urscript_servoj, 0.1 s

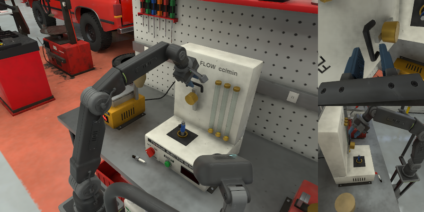R joints 4 13 65 3 64 86, 514 -81 402, 61 -1 -79, -79 1 -61, 32. Camera -199 -551 815, 62 57 -54, 68 -73 0
servoj([0.0779, 0.2241, 1.1402, 0.0442, 1.1197, 1.4972])
rq_move(168)

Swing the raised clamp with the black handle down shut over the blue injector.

servoj([0.0759, 0.2647, 1.1441, 0.0483, 1.0710, 1.4931])
rq_move(170)
